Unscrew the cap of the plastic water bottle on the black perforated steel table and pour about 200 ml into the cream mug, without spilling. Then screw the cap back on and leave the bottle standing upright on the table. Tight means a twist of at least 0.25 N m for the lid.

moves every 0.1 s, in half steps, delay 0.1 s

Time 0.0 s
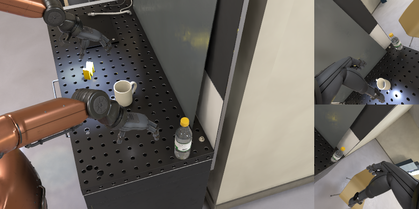C549 R484707400500600500595500531081t513490603i518589604m503589605r489590602e407642339 L444715495499600500405500469081t513510603i518411604m503411605r489410602e355637464

hold
R500504500 L500502500
R500512500e500514500 L500512500e500514500
R500526500e498528499 L500526500e500528500
R498538499e498538499 L498538499e500538500
R498546499e502540501 L500546500e502540501
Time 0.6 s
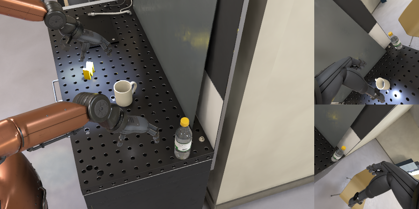C549 R484712400500600500595500531081t513490603i518589604m503589605r489590602e407645339 L444719495499600500405499469081t513510603i518411604m503411605r489410602e355640464

R500550500e502542501 L500550500e504542500
R500544500e502542501 L500546500e502542501
R500538500e500540500 L500540500e500540500
R500538500e500540500 L498538499e500540500
R500540500e500540500 L498538499e500540500
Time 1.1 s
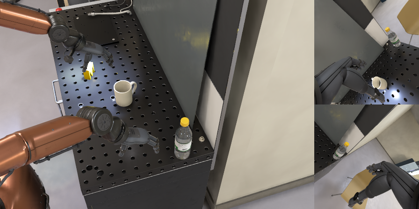C549 R484724400500600500595500531081t513490603i518589604m503589605r489590602e407656339 L444731495499600500405500469081t513510603i518411604m503411605r489410602e356651464

R500540500e500540500 L500540500e500540500
R500540500e500540500 L500540500e500540500
R498538499e500540500 L500538500e500540500
R498536499e498540499 L500536500e498540499
R500538500e500542500 L500538500e498542499
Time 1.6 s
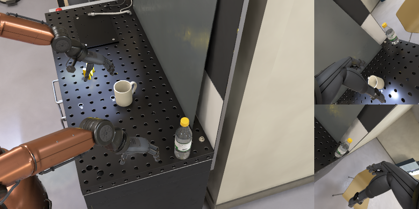C549 R484735400500600500595500531081t513490603i518589604m503589605r489590602e407667340 L444742495499600500405500469081t513510603i518411604m503411605r489410602e356662464

R500542500e500544500 L498542499e500542500
R500538500e500542500 L500538500e498542499
R500528500e496540498 L500528500e494542500
R498514499e496526498 L500516500e496526500
R498504499 L498504499
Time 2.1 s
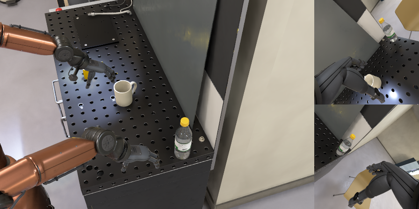C549 R484745400500600500595500531081t513490603i518589604m503589605r489590602e407678339 L444752495499600500405499469081t513510603i518411604m503411605r489410602e355673464

hold
hold
L500502500
hold
Lm500501500
Li498500500m500513500r500507501
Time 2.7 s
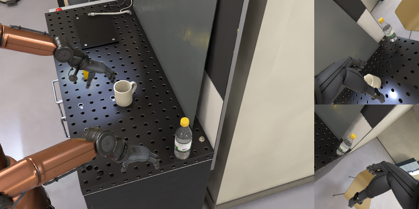C549 R484745400500600500595500531081t513490603i518589604m503589605r489590602e407679339 L444752495499600500405499469081t513510603i518411604m503411605r489410602e355674464

Li497500500m500540488r500532497
Li496500500m501547471r501553476
Li497500500m502537460r502547460
Li498500500m502516468r502525458
Lr501506474
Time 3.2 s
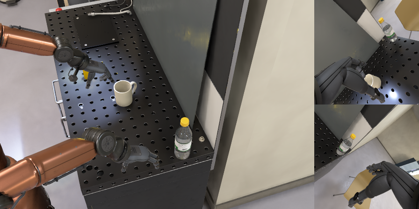C549 R484745400500600500595500531081t513490603i518589604m503589605r489590602e407679339 L444752495499600500405500469063t513510603i514411604m504459579r491461582e355674464

Lr501499491
Lr500499497
R499500502
R501502503503504499500
R505504504508508497500
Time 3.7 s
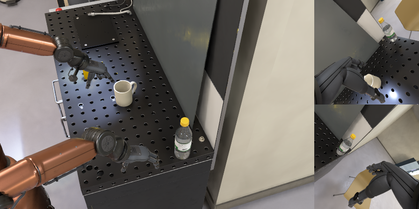C549 R484745400500600501595500530081t513490603i518589604m503589605r489590602e407679339 L444752495499600500405500469061t513511603i513411604m505463563r492466556e355674464

R508506508513512495500
R512508514518518492500
R515514517523524492500
R516516520528528490500
R518516520531532489500
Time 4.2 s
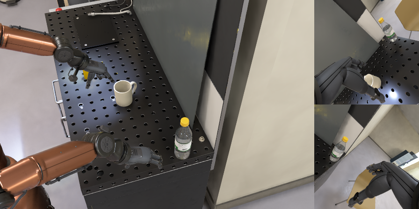C549 R488748404507598516599491513081t513490603i518589604m503589605r489590602e407679341 L444752495499600500405500469061t513511603i513411604m505463563r492466556e355674464

R519518523532534490500
R518520525532532490500
R518520525533534488500
R519520523533534488500
R520518524533532488500
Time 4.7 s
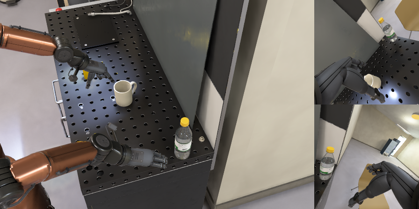C549 R493753411525589539596482479081t513490603i518589604m503589605r489590602e411680347 L444752495499600500405500469061t513511603i513411604m505463563r492466556e355674464

R520520526533532488500
R520524526535528489500
R521530528538522488500
R523536529538514488500
R524542530540508486500
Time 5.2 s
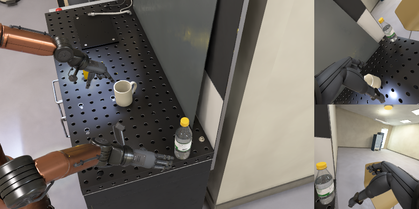C549 R499759419545569556586484451081t513490603i518589604m503589605r489590602e420687353 L444752495499600500405500469061t513511603i513411604m505463563r492466556e355674464

R529548529542502487500
R531554530543494485500
R530558532543490485500
R529558534543490485500
R528558531543490485500
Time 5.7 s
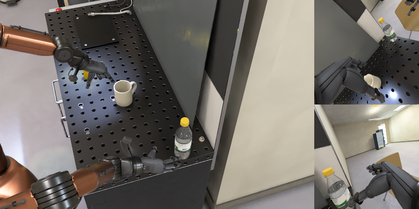C549 R507773428550537578586494449081t513490603i518589604m503590605r489590602e437705354 L444752495499600500405500469061t513511603i513411604m505463563r492466556e355674464

R525552528541490485500
R522546526536490487500
R517536522526492489500
R513526516518494492500
R509518510513496495500
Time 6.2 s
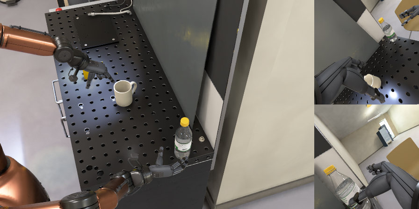C549 R513784436545505589589499455081t513490603i518589604m503589605r489590602e448732355 L444752495499600500405500469061t513511603i513411604m505463563r492466556e355674464

R505510504508498497500
hold
hold
R504502512
R513508527
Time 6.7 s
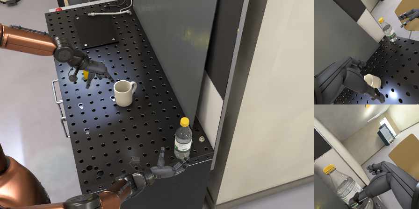C549 R514786437544500590590500456081t513490603i518589604m503589605r489590602e449737356 L444752495499600500405500469061t513511603i513411604m505463563r492466556e355674464

R522516546
R529520560
R530520569
R528516564
R524510556
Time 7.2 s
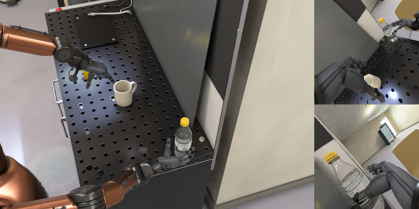C549 R521790452544500590590500456081t513490603i518589604m503589605r489590602e449746368 L444752495499600500405500469061t513511603i513411604m505463563r492466556e355674464

R524504547
R518502536
R510502522
R504500510
hold
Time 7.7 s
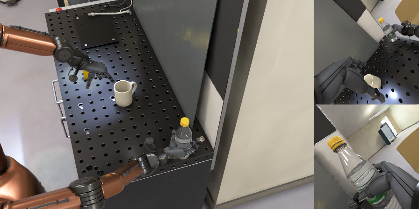C549 R526792462544500590590500456081t513490603i518589604m503589605r489590602e446754379 L444752495499600500405500469061t513511603i513411604m505463563r492466556e355674464

hold
hold
Ri500495501m500495500r500495500 L511496494501502498500t500495501i500505501
L527494487502504494500t500488501i500512501
Ri500494501m500495500r500495500 L549490475505508489500t500487501
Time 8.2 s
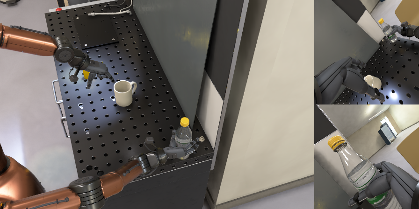C549 R526792462544500590590500456081t513490603i518586605m503587605r490587602e445754380 L446751495501600501405501470057t513508604i513414605m505463563r492466556e356674464

Ri500495500m500495500r500495500 L567486463506512485500t500494501i500505501r500500499
Ri500495500m500495500r500495500 L583482452508516482500t500481500i500519500m500500498r500500498
Ri500496500m500495500r500495500 L590482446506518481500t500495500i500506500m500500499r500500499
Ri500496500m500495500r500495500 L591482438504518480500t501480498i501520498m500500498r500500498
Ri500496500m500495500r500495500 L586484434500516478500t500505499i500494499m500500501r500500501
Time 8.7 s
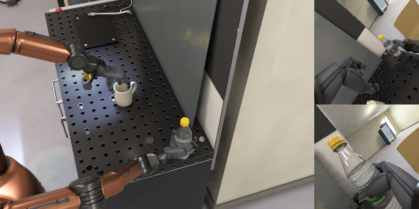C549 R526792462544500590590500456077t513489603i518578605m503580605r490580602e445754380 L467748483516599505403516483029t513490605i513433606m505463561r492466555e366676461

Ri500496500m500495500r500495500 L583484431498516478500
Ri500496500m500495500r500495500 L579486429497516477500i499489500
Ri500496500m500495500r500495500 L576484426493516475500
Ri500496500m500495500r500495500 L575482423489514474500
Ri500495500m500495500r500495500 L572478422485514474500
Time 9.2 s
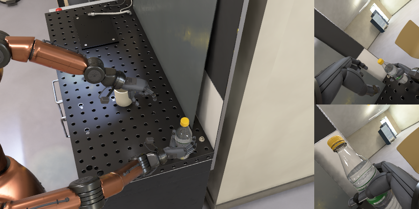C549 R526792462544500590590500456070t513489603i517572605m504572605r490572602e445754380 L490743464536593498407536497036t513494604i513427605m505463562r492466556e378681462

Ri500495500m500495500r500495500 L569474423483512473500
Ri500495500m500495500r500495500 L568468426480510470500
Ri501500500m500495500r500495500 L565464427476510470500
Ri500501500m500495500r499500500 L557462437472508473500
Rm500495500r500501500 L549464445469506476500
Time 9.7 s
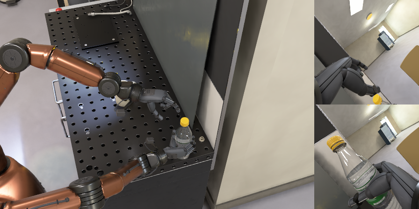C549 R526792462544500590590500456065t513489603i518568605m504565605r490566602e445754380 L510735443557579477419558497037t513494604i512427605m505463562r492466556e390691467

Rt500512503i500496500m500499500r500499500 L535478447470508488500
R500498500t500530504i500486498m500494498r500497499 L521498450473514502500
R500490500t501545500i499478495m500490496r500495499 L505518452478520517500
R498480499t502545497i499476494m500486495r501492499 L491534455480524526500
R488468497500494500500 L480536459482526532500
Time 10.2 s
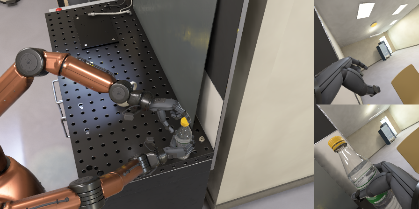C549 R526791462544500590590500456049t512503606i517565605m503563605r489567602e445754380 L517734429552571452417556492037t513494604i512427605m505463562r492466556e399704471

R477462493500486500500r501491499 L472532464482528534500
R466458488500476500500 L466526473482530534500
R452462486500466500500 L464520483482530534500
R440472482501460498500 L459514494482528532500
R429482479501454498500 L453508504481530531500
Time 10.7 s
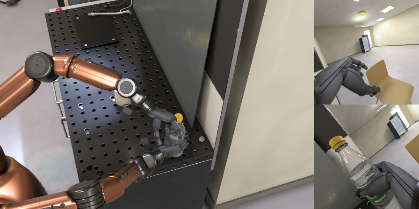C549 R516782460524500597597500476044t512508606i517565605m503563605r489566602e448743369 L507742421514571431404527508037t513494604i512427605m505463562r492466556e403712475

R423490477500450500500 L448504515479530530500
R421494476500448500500 L443500528478530528500
R419496475500448500500 L437496541476532527500
R418496474500450500500 L435496553477532525500
R418498474500448500500 L431498567477532523500
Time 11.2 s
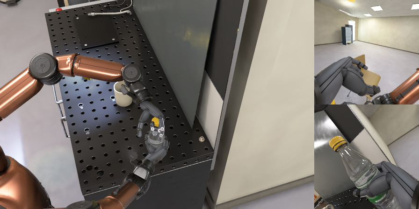C549 R494781453479500598598500521043t512508606i517565605m503563605r489566602e449738351 L491742428476553419406506532037t513494604i512427605m505463562r492466556e403720481

R418498474500448500500 L430498575476532520500
R416500474500448500500 L436500575478528517500
R417498476500448500500 L444502566481522514500
R424488479500450500500 L458502548487516510500
R436478482500454500500 L474502530493510506500
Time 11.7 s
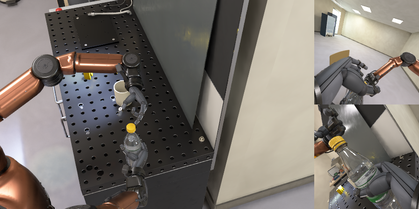C549 R471781446438500578578500562043t512508606i517565605m503563605r489566602e448734347 L473741446450532420415500553037t513494604i512427605m505463562r492466556e401729488

R453470487500462500500 L488500514
R467468491498470499500 L495500502500502500500
R481470494498478499500
R492474499500486500500
hold
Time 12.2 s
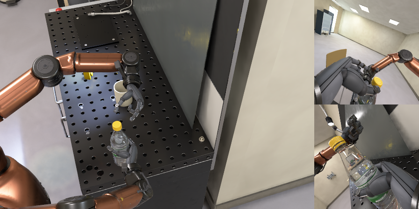C549 R461773442418500558558500582043t512508606i517565605m503562605r489566602e447728350 L471741448446529421417500556037t513494604i512427605m505463562r492466556e401730489

R500494500 L500498500
hold
R498498499501500498500
hold
Rt501531496m501488496r500492499
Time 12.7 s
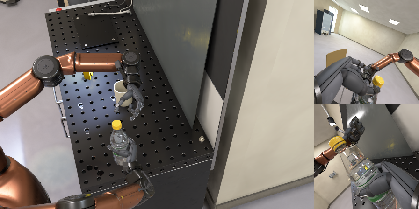C549 R461773442417500556556500583043t512508606i517565605m503562605r489566602e447727351 L471741449446529421417500556037t513494604i512427605m505463562r492466556e401730489

hold
hold
L498498499
L496498498
hold
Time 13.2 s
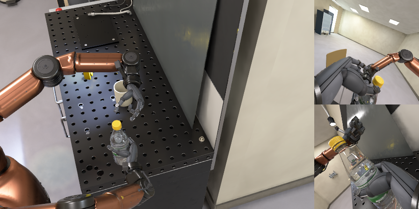C549 R461773442417500556556500583042t512509606i517565605m503563605r489566603e447727351 L471741448446529421417500556037t513494604i512427605m505463562r492466556e401730489

hold
R500496500
hold
L497500497
L492502492
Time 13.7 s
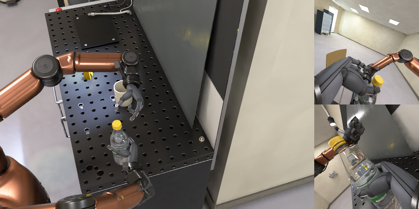C549 R461772442417500556556500583042t512509606i517565605m503563605r489566603e447727351 L471741448446529421417500556037t513494604i512427605m505463562r492466556e401730489

L485506485
L478510476
L477510473
L480508474
L485506479
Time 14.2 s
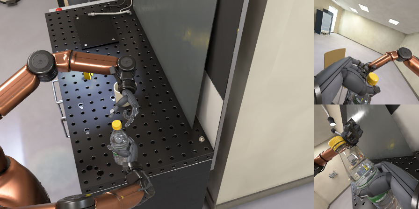C549 R461772442417500556556500583042t512509606i517565605m503563605r489566603e447727351 L466744443446529421417500556037t513494604i512427605m505463562r492466556e396728493

L489504485
L491502490
L495500496
hold
hold
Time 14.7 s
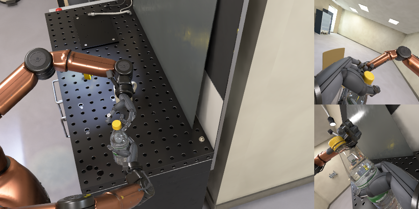C549 R461772442417500556556500583042t512509606i517565605m503563605r489566603e447727351 L464745440446529421417500556037t513494604i512427605m505463562r492466556e394727495

Rt503531496m501488497 L500500496t500494500i500506500
L500502494
Lt500494500
L499500497t500495500i500505500
L497500497i500505500
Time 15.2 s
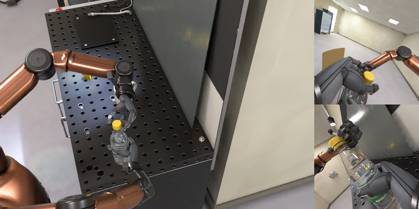C549 R461772442417500557557500583042t512509606i517565605m504562606r489566603e447727351 L465745439446529421417500556028t513489604i513433605m505463562r492466556e394727494

Lt500497500i500505500
L497500497t500496500i500505500
L495500496t500496500i500505500
Ri500478496 L495500496t500496500i500504500
Lt500496500i500504500
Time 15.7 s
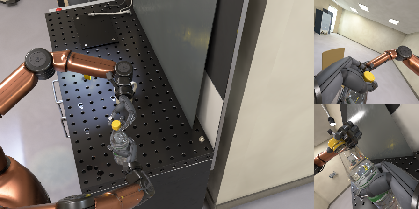C549 R461772442418500557557499582042t511509606i517565605m504562606r489566603e447727351 L464745439446530421417500556019t513484604i513440605m505463562r492466556e394727495

L497500497t500501500i500505500
L498500495
L498500495i500505500
L495500496i501505500
Li501505500
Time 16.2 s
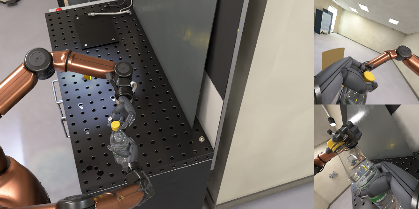C549 R461772442418500557557499582042t510509606i518565605m504562606r489566603e447727351 L464746438446530421417500556017t513484604i513446605m506463561r492466556e394726495

Lt500499500i500502500
Lt501483497i502514495m500500499r500500499
Rt506532495m500489496 Lt503468490i505527486m500500497r500500497
Lt505459482i508535477
Lt503466486i506528483m500500498
